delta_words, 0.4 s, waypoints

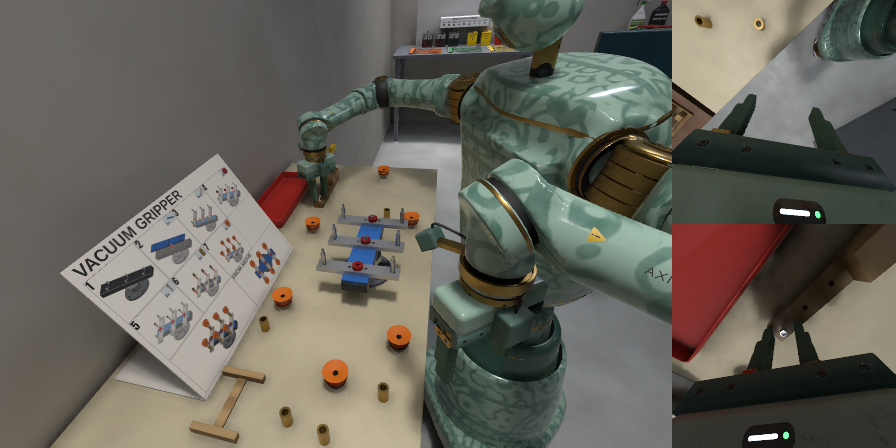R -88 528 965, 0 100 1, 74 0 68, 29. L 140 384 268, 0 100 1, 93 0 38, 74. Base. Camera 566, -4 55 83, 100 7 0

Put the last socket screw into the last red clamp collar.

R up 1 close 29 L right 0 B500500500
